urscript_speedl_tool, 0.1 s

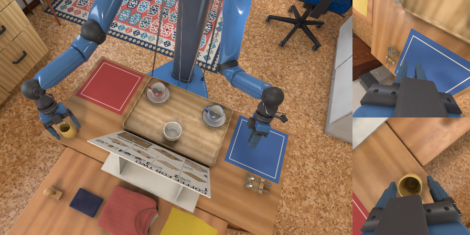R -408 891 335, 27 90 -35, -79 0 -61, 83. L 379 837 279, -8 86 -50, 13 50 86, 24. Base. Camera 926, 6 91 42, 100 -7 0

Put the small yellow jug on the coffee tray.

speedl(in_tool([-0.002, -0.001, -0.002, -0.01, -0.45, -0.01]), a=5) # right
rq_move(55) # right
speedl(in_tool([0.000, 0.000, 0.000, 0.00, 0.00, 0.00]), a=5) # left
rq_move(190) # left
set_base([0.000, 0.000, 0.00])
